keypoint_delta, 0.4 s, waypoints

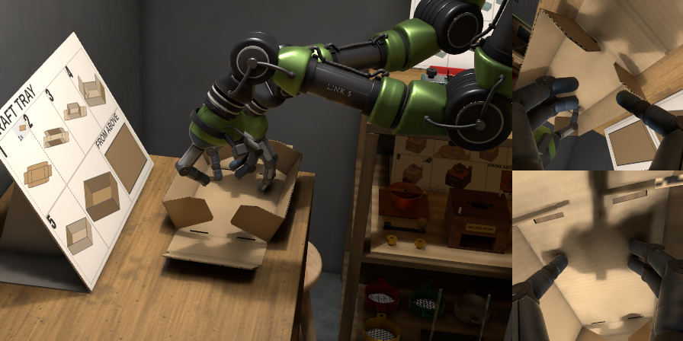R 15 802 1417, -1 100 -8, 95 -2 -30, 73, tips 0 -46 145, 12 45 147, -12 44 146. L -19 708 1244, 8 97 23, -90 17 -41, 40, tips 0 29 130, 12 -28 131, -12 -28 131. Camera 1642, 3 48 87, 100 -6 0

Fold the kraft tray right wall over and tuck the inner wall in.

R503512501502498499493500501t500499501i500493502m500500500 L497497541493497505504507467t500500500i500500500m500500500
